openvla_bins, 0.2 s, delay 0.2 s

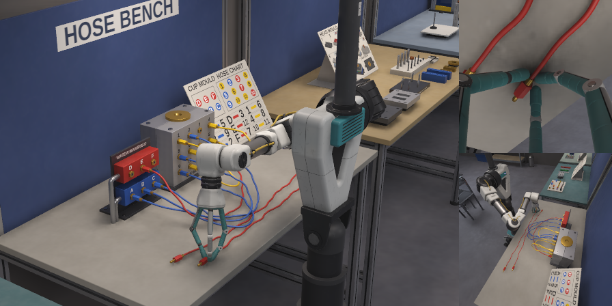R -57 300 2164, -2 99 12, 87 8 -49, 11, tips 0 -15 199, 3 3 200, -13 8 200. Base. Camera 1159, 0 -92 -40

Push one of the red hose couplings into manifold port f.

120 103 132 130 144 136 84 128 137 123 119 122 120 138 122 120 128 128 128
